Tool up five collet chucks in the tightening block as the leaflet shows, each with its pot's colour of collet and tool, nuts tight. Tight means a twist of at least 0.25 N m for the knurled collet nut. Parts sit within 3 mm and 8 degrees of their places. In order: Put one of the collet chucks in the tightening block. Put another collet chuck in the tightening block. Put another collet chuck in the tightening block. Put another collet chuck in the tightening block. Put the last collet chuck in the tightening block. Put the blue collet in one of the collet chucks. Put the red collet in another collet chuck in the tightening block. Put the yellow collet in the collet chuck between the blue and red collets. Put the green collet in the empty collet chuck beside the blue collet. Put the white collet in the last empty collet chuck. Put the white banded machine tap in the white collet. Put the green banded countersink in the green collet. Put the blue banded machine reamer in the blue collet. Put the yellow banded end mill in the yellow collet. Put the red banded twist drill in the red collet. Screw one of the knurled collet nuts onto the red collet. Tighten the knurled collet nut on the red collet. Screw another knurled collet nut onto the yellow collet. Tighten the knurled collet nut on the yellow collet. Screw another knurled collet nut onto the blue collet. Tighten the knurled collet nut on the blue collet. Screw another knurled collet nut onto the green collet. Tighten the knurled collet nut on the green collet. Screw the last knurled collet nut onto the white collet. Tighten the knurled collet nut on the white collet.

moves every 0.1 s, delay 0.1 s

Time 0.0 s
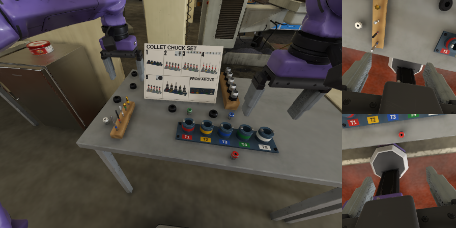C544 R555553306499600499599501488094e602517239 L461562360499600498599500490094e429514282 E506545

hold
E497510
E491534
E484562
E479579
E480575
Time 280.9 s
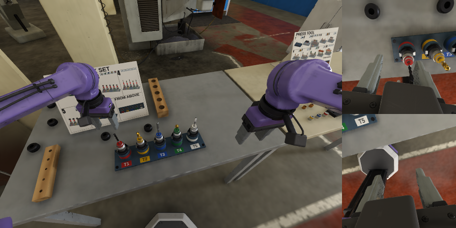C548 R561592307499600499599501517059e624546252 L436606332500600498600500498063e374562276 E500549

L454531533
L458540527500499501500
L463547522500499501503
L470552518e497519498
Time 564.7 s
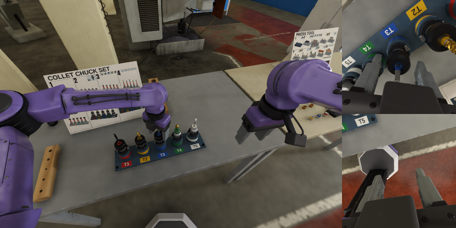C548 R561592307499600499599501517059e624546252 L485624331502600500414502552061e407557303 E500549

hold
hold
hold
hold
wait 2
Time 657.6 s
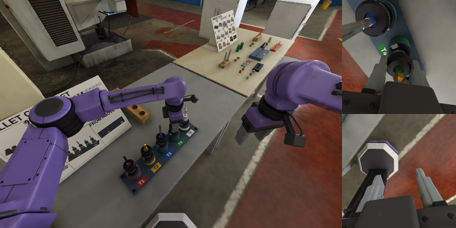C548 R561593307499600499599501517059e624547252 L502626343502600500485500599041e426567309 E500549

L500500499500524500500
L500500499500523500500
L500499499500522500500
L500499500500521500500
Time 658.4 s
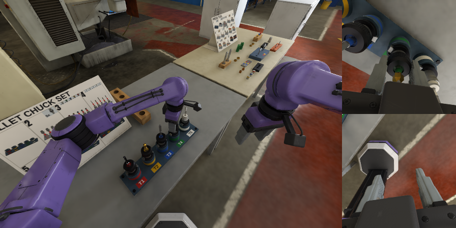C548 R561593307499600499599501517059e624546252 L502626343501600499531501595041e427585308 E500549

hold
hold
L500500500500500500525
hold
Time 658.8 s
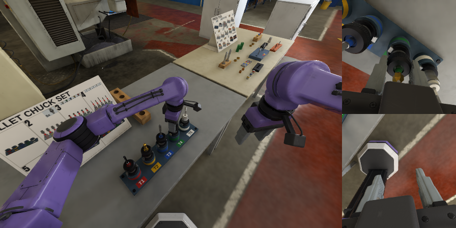C548 R561593307499600499599501517059e624547252 L502626344501600499532501595041e428586309 E500549

hold
hold
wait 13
L500500500500493500500
L500500500500481500500
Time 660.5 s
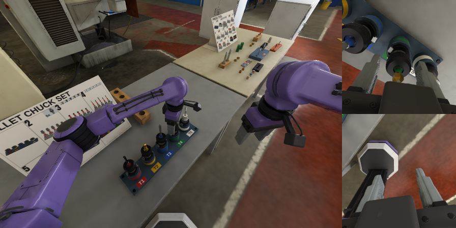C548 R561593307499600499599501517059e624547252 L502626344501600499532501595066e428586309 E500549

L500500500500469500500
L499499500500461500500
L499499499500458500500
L499499499500457500500
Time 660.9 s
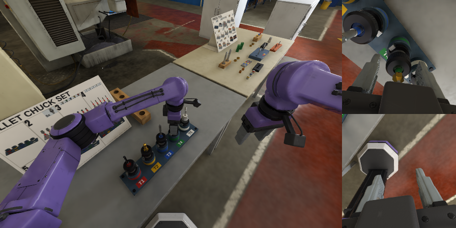C548 R561593307499600499599501517059e624547252 L502626343501600499501501600066e427583309 E500549

L500500500500457500500
L500500500500457500500
L500500500500457500500
L500500500500457500500
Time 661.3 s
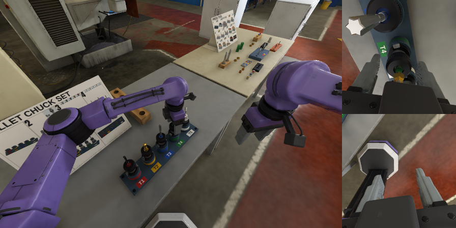C548 R561593307499600499599501517059e624547252 L502626343501600500456501590066e426578309 E500549

L500499500501457500500
L500499500501456500500
L500500500500456499500
L500500500500457499500
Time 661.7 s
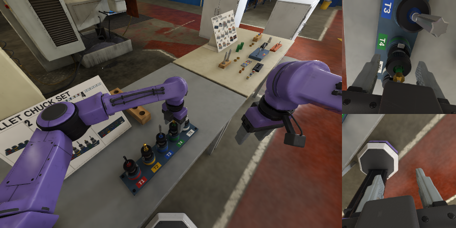C548 R561593307499600499599501517059e624547252 L502626343501600501420500560066e426572310 E500549

L500500501500457499500
L500500500500457500500
L500499500500457500500
L500499500500457500500
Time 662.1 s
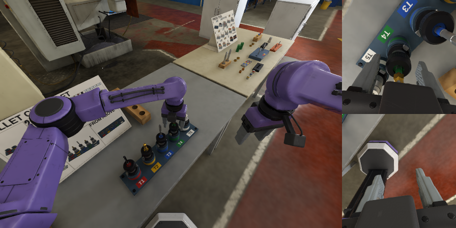C548 R561593307499600499599501517059e624546252 L502626343501600501403501524066e426567309 E500549

L500499499500457500500
L500500499500457500500
L500500500500457500500
L500500500500457500500
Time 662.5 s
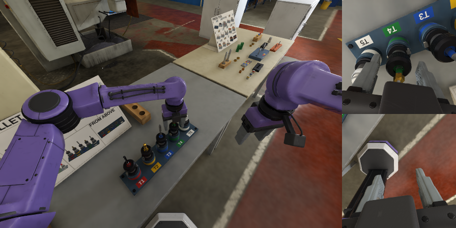C548 R561593307499600499599501517059e624546252 L502626343500600502404501472066e426561309 E500549

L500500500500457500500
L500499500500457500500
L500499500500457500500
L500499500500457500500
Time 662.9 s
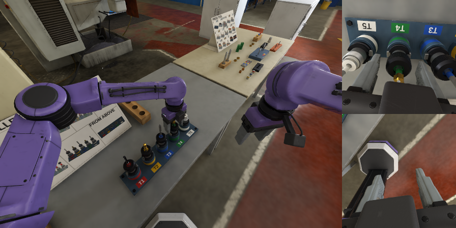C548 R561593307499600499599501517059e624546252 L503626343500600502423501436066e428556308 E500549

L500500500500457500500
L499500500500464500500
L499500500500476500500
hold
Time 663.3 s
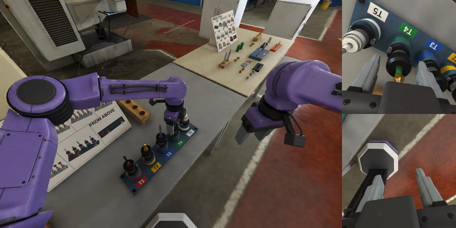C548 R561593307499600499599501517059e624546252 L503626343499600501462501407066e430550306 E500549

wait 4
L500500499
hold
hold
hold
L500500500500500500496
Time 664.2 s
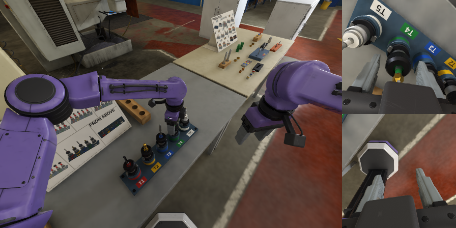C548 R561593307499600499599501517059e624547252 L503626343499600501468501405066e430549306 E500549

L501500499
L500500500500500500496
L500500500500500500496
L499500501500500500496
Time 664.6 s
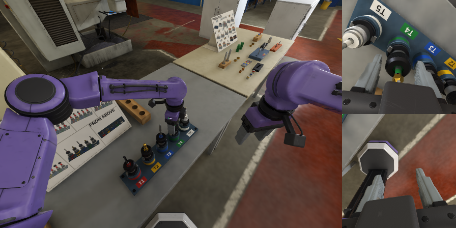C548 R561593307499600499599501517059e624547252 L503626343499600501468501405060e430549306 E500549

L499500501500500500496
L500500500500500500496
L500500500500500500496
L500500500500500500496
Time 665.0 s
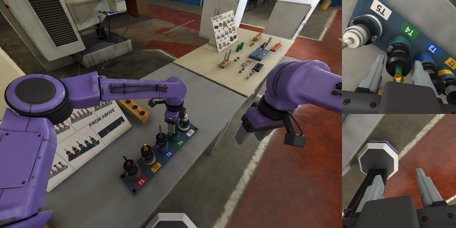C548 R561593307499600499599501517059e624547252 L503626343499600501468501405052e430549306 E500549

L500499500500500500496
L500499500500500500496
L500500500500500500496
L500500500500500500496
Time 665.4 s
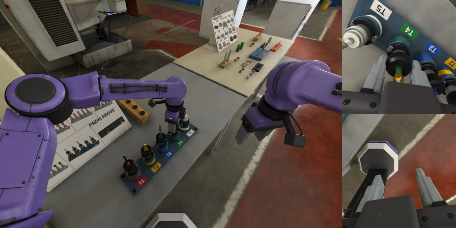C548 R561593307499600499599501517059e624547252 L503626343499600501468501405044e430549306 E500549

L500500500500500500496
hold
L500500499500500500496
hold
hold
hold
hold
L500500500
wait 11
L500500500500509500500
L500500500500525500500
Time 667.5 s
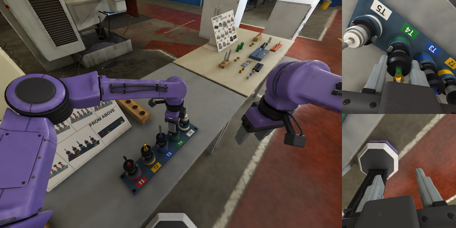C548 R561593307499600499599501517059e624547252 L503626343499600501468501405041e430549306 E500549

L500500500500540500500
L500500500500550500500
L500500500500554500500
L500500499500555500500
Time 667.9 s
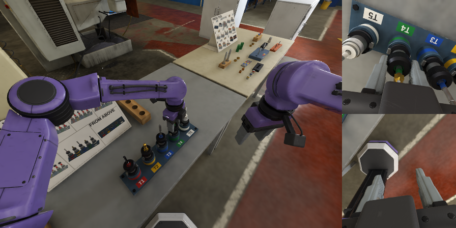C548 R561593307499600499599501517059e624546252 L503626343499600501439501420041e429551307 E500549

L500500499500556500500
L500500499500556500500
L500500500500556500500
L499500500500556500500
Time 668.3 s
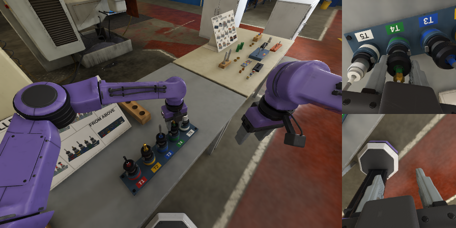C548 R561593307499600499599501517059e624546252 L502626342500600502405501468041e428556307 E500549

L499500500500556500500
L499500500500556500500
L499500500500555500500
L499500500500556500500
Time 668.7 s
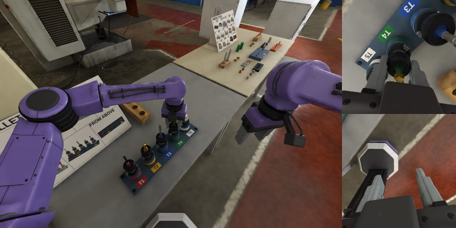C548 R561593307499600499599501517059e624547252 L502626343501600501404501527041e427560308 E500549

L499500500500556500500
L499500500500551500500
L500500499500541501500
L500500500500486500496
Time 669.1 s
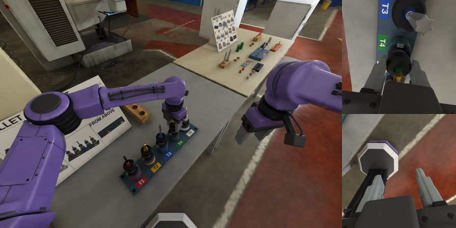C548 R561593307499600499599501517059e624547252 L502626343502600500434501575043e426564309 E500549

hold
hold
hold
hold
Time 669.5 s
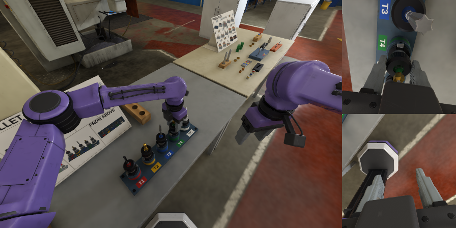C548 R561593307499600499599501517059e624547252 L502626343502600501428501569044e426562309 E500549

L500500500500502500523
hold
hold
hold
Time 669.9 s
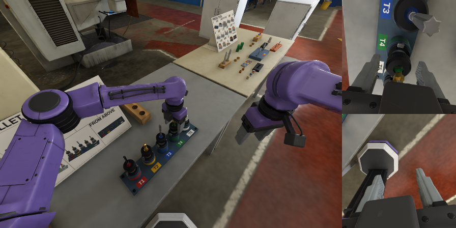C548 R561593307499600499599501517059e624547252 L502626343502600501427501568066e427561309 E500549

hold
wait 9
L500500500500493500500
L500500500500481500500
L500500500500469500500
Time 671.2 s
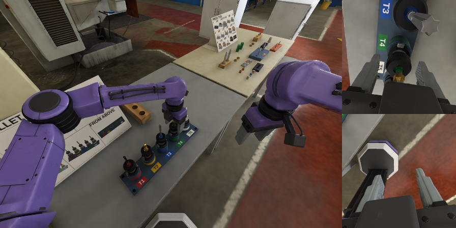C548 R561593307499600499599501517059e624547252 L502626343502600500427501568066e427561309 E500549

L500500500500461500500
L500500500500458500500
L500500499500457500500
L500499500500457500500
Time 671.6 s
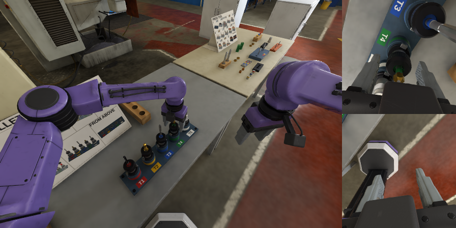C548 R561593307499600499599501517059e624547252 L502626343501600501410501543066e427557308 E500549

L500499500500457500500
L500499500500457500500
L499499500500464500500
L499500500500476500500
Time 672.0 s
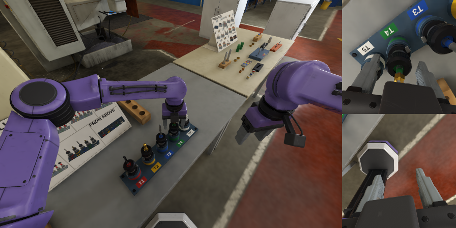C548 R561593307499600499599501517059e624546252 L502626343501600501400501492066e429552307 E500549

hold
L500500500
hold
hold
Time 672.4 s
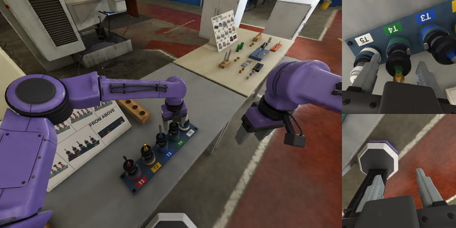C548 R561593307499600499599501517059e624546252 L502626343501600502404501472066e430549306 E500549

hold
hold
L500500499500500500496
hold
L500500500500500500496
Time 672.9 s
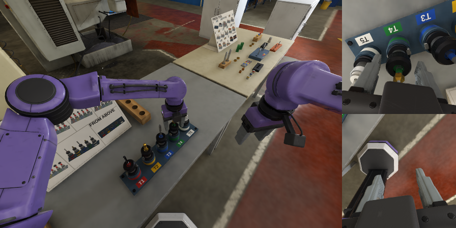C548 R561593307499600499599501517059e624547252 L502626343500600502404501472062e430549306 E500549

hold
L500500500500500500496
hold
L500500500500500500496
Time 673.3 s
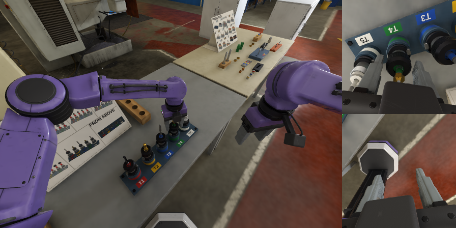C548 R561593307499600499599501517059e624547252 L502626343500600502404501472054e430549306 E500549

hold
L500500500500500500496
hold
L500500500500500500496
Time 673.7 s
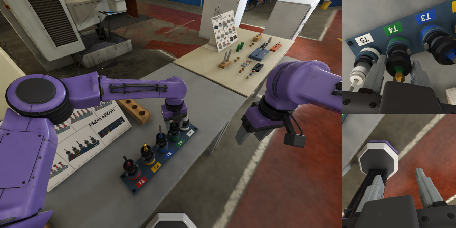C548 R561593307499600499599501517059e624547252 L502626343500600502404501472046e430549306 E500549

hold
L500499500500500500496
hold
L500500500500500500496
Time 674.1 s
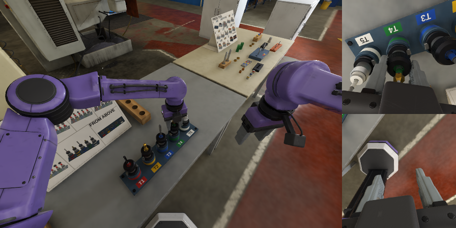C548 R561593307499600499599501517059e624547252 L502626343500600502404501472041e430549306 E500549

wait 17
L500500500500502500500
L500500500500506500500
L500500500500511500500
L500500500500514500500
L500499500500515500500
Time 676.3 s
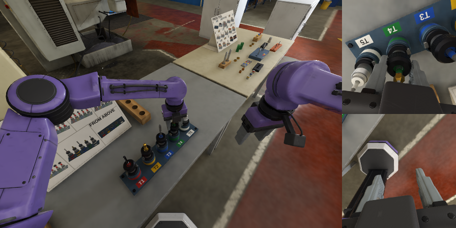C548 R561593307499600499599501517059e624547252 L502626343500600502403501476041e430550306 E500549

L500499500500515500500
L500499499500515500500
L500500500500497500500
hold
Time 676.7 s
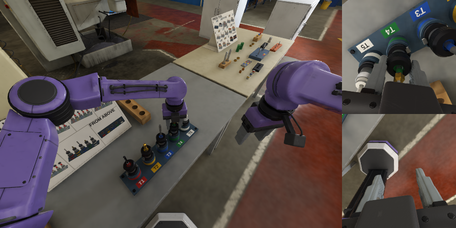C548 R561593307499600499599501517059e624546252 L502626343500600501400501492042e430551306 E500549

L500500500500491500506
hold
L500500500500499500506
L500500500500500500525
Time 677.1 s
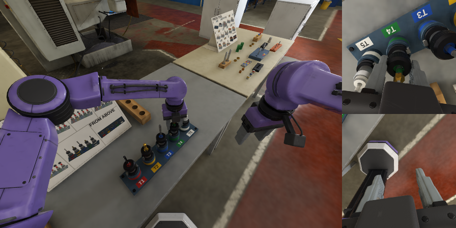C548 R561593307499600499599501517059e624546252 L502626343500600501401501484041e430550306 E500549

hold
hold
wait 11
L500494500500499500500
L500488500500498500500
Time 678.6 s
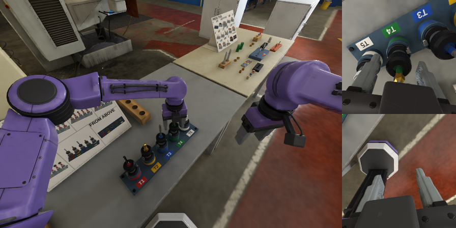C548 R561593307499600499599501517059e624547252 L502626343500600501401501484066e430550306 E500549

L500477500500496500500
L499468500500494500500e498485494
L500457500500491500500e499480492
L498448500500489500500e499476489
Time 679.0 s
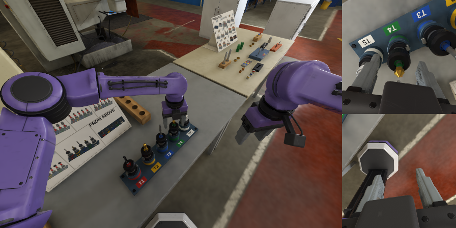C548 R561593307499600499599501517059e624547252 L502621343500600501402501481066e430547305 E500549

L490443502500486500500e494472486
L478444504500483500500e487472484
L461456507500480500500e475477483
L446471510500478500500e464484483
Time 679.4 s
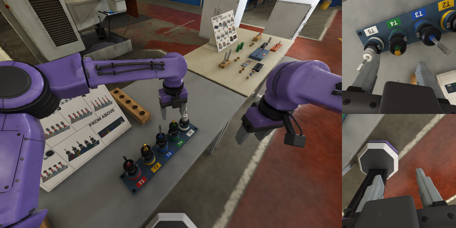C548 R561593307499600499599501517059e624547252 L500605343500600502405501468066e428539301 E500549

L435483509500478500500e457489482
L431489507499477500500e454492480
L432492499499477501500e453493476
L435495491499476501500
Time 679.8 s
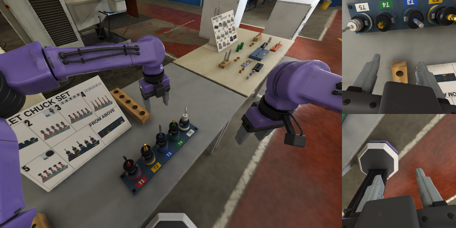C548 R561593307499600499599501517059e624547252 L483596346500600502416501446066e416534296 E500549

L438496481500476501500
L441497475500476501500
L442497471500476500500
L444498469499476500500
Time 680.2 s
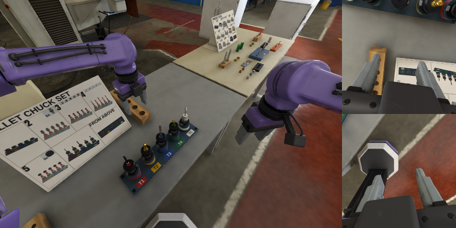C548 R561593307499600499599501517059e624546252 L463595343500600502432501427066e401532287 E500549

L444498469499476500500e457505459
L444499468499476501500e458510458
L443499469499476501500
L443500468499476501500
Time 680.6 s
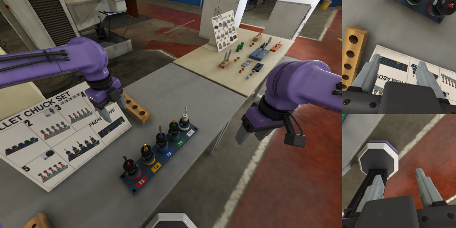C548 R561593307499600499599501517059e624547252 L446594334500600502453502412066e387533274 E500549

L443500468499476500500e462529456
L444501467499476500500e461544458
L445503465499476501500e462560461
L447505463499476501500e466571463
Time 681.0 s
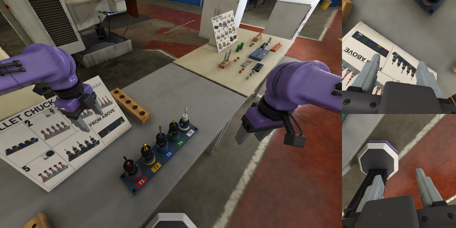C548 R561593307499600499599501517059e624547252 L428594325500600502477502403066e374541260 E500549

L449507462499476501500e473576464
L451508460499476501500
L452511458499475501500e489574462
L452513456499475501500e497566457
